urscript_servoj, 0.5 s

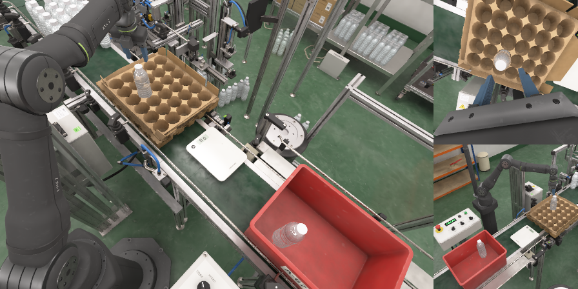R joints -36 44 49 0 79 0, 588 408 269, 11 7 -99, 58 -82 1, 55. Camera 244 -265 846, 43 30 -85, 69 -72 9
servoj([-0.6247, 0.7743, 0.8485, -0.0068, 1.3867, 0.0077])
rq_move(129)

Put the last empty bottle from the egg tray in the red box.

servoj([-0.6401, 0.8030, 0.8425, -0.0017, 1.3557, 0.0000])
